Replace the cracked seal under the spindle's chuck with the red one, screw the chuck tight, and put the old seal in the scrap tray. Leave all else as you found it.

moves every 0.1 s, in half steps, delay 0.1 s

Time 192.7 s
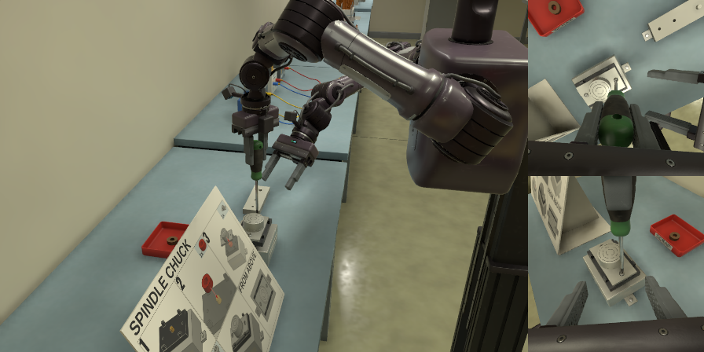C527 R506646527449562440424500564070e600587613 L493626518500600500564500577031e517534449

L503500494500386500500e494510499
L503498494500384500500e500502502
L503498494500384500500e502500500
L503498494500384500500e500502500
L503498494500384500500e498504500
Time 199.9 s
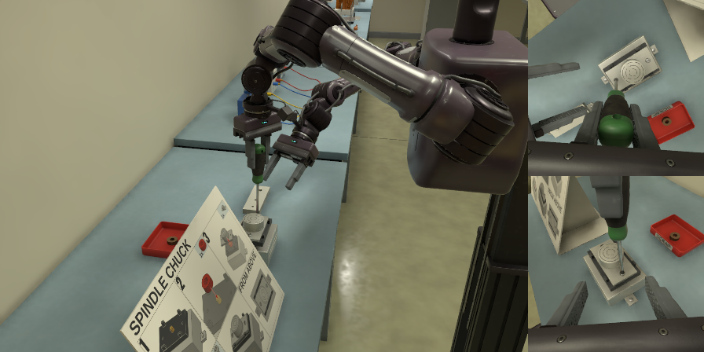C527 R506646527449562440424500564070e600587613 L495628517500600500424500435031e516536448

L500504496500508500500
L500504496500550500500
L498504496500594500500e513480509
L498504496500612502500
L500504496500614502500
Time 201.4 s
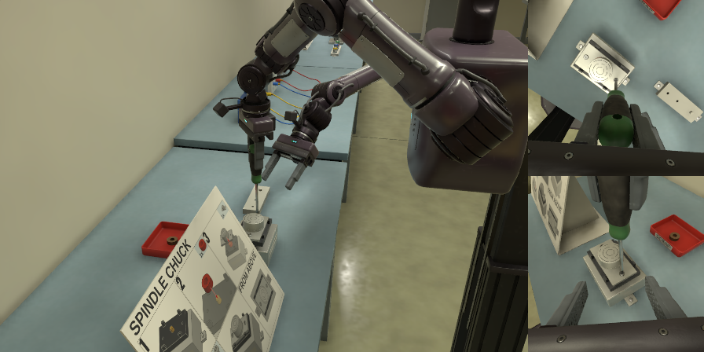C527 R506646527449562440424500564070e600587613 L493628517500600500469500595031e526524454

L502504498502564500500e496508504
L504504500500564502500
L502504500500564502500e499504508
L502504498500564502500
L502504498502566500500e496506504
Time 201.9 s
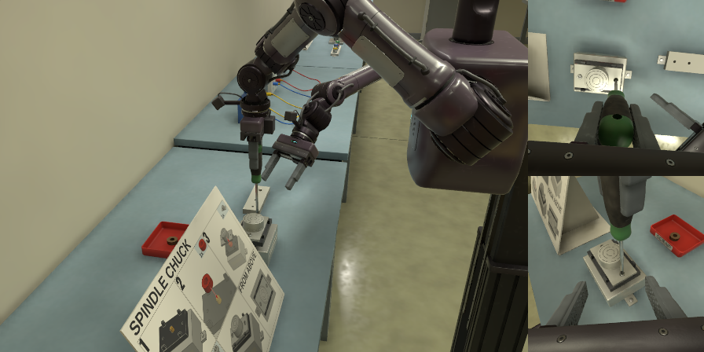C527 R506646527449561440424500564070e600587613 L493628518500600500526500597031e526525454

L502506498502564500500
L502506498500550500500e499504506
L504506498500536502500
L502506498500528502500e496508502
L502506498500528500500
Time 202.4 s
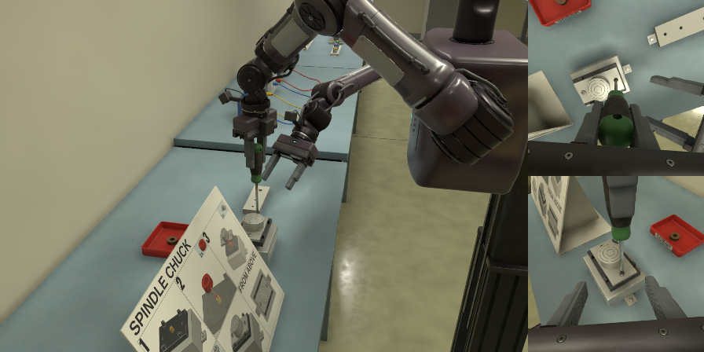C527 R506646527449562440424500564070e600587613 L494628518500600500565500576031e526524454

L502506498502528500500
L502506498502528500500
L500498498500494500500
hold
hold
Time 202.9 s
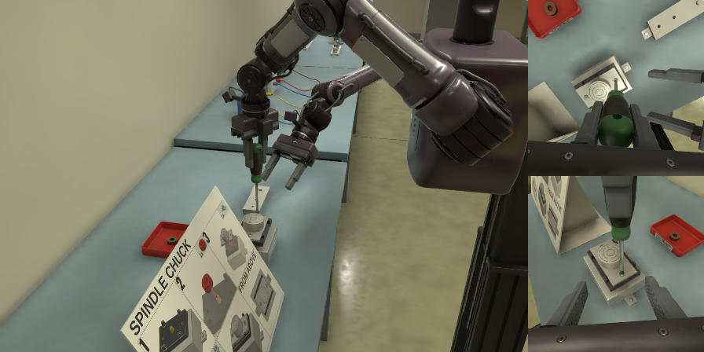C527 R506646527449562440424500564070e600587613 L493628518500600500572500570031e525525454

hold
hold
L502492496
L502484496
L502480498
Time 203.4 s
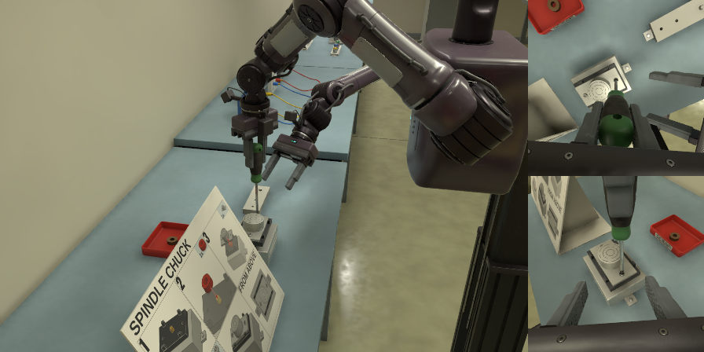C527 R506646527449562440424500564070e600587613 L493628518500600500571500571031e525525454

R502498500500502500485 L502478498500498500500
R501494508503510494500 L502476498500486500500
R498486518505524488500 L502476496500468500500
R493474531510544485500 L500470496502444500500
R491466547512560481500 L498466500506424503500
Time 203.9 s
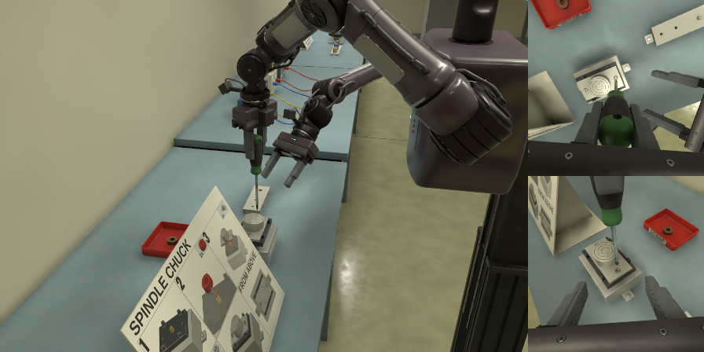C527 R505645530447565445430502571070e600586614 L493622518500600500561500579031e526523452

R490460555510570485500 L492476503516418502500
R490458557507576491500 L485492507526418501500e467524446
R491456553502578498500 L481508510534420499500e462534436
R489456545494576503500 L477516514538422498500e461548430
R491462525475568506500 L476518516543424492500e463558430
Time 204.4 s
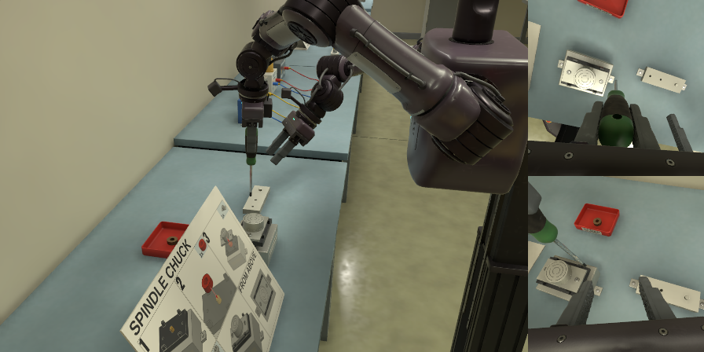C527 R503634545433574491489503599055e593585613 L490618521495598517490482598031e519528439

R491468507459558504500 L476516516546428486500e469560431
R493474491448552501500 L479512514544432482500
R494480479440550500500 L481512512540440482500
R492480475436550498500 L487508509532456485500
R492478477436548496500 L491504505523472488500
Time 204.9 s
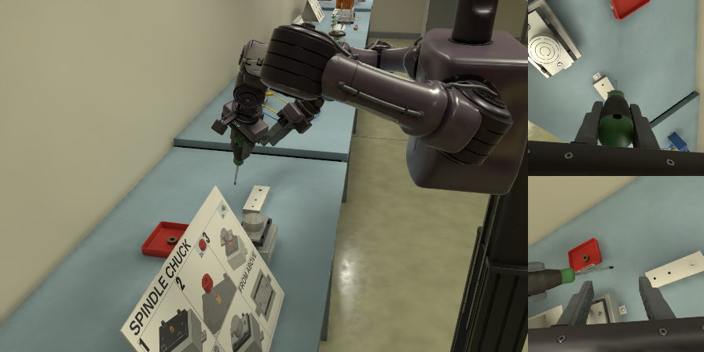C527 R500626547430571500542542580055e585587611 L483623525484586548430456556031e511544421

R492478477436548494500 L496502502511486493500
R494478477436548494500
R494478477437548492500
R494478477437548490500e494500497
R492478475437548488500 L502498496502500502500
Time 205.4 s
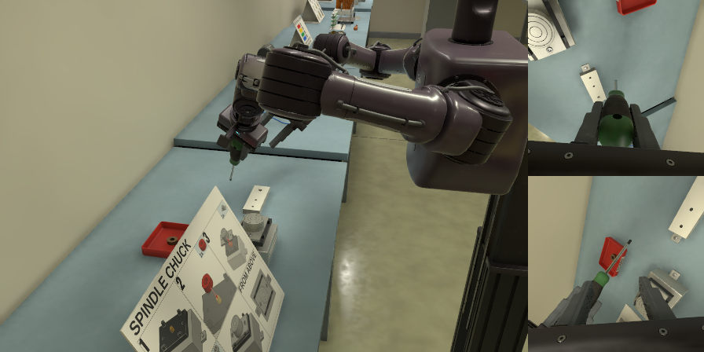C527 R497621541431571488570570516055e583588610 L481624526483582555421456542031e510548417

R490478477439546488500
R490486479447538487500
R488494481459530490500
R485504484475520493500
R483512488488508497500
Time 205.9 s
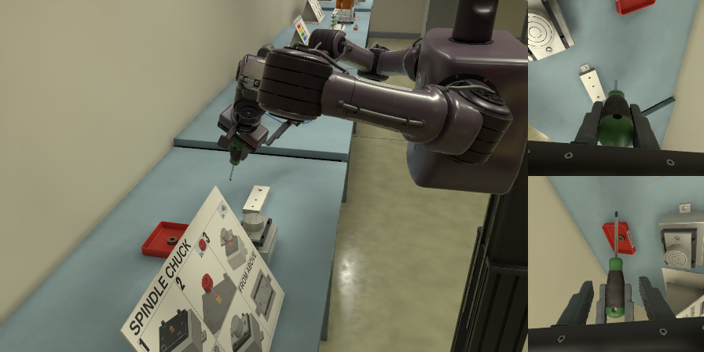C527 R494617535432570477570553453055e582590609 L482624526482582555421455541031e510548416

R487512491
R493508493500500500500
R498504496
hold
hold
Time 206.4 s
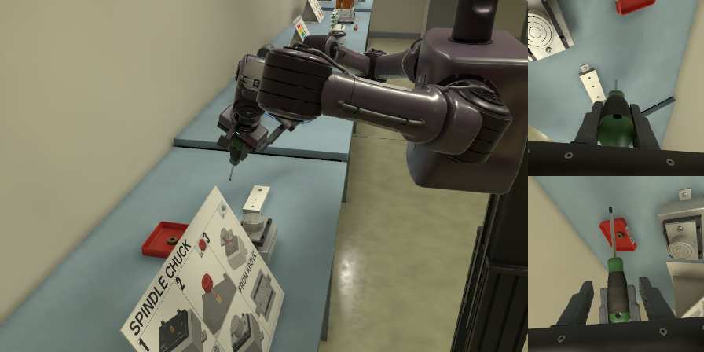C527 R490620534432570476569549447055e580592607 L481624526482582555421455541031e510548416

hold
R494504495502500500500
R487512493
R477522488502500500500
R469532485502500500500 L502498498
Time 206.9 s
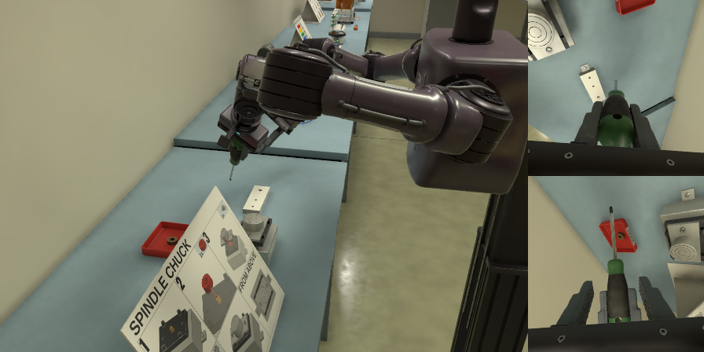C527 R488622533432570477569550448055e578593606 L481624526482582555421455541031e510548416

R467536485
R471532487502500500500
R479522490
R487512493
R496506496
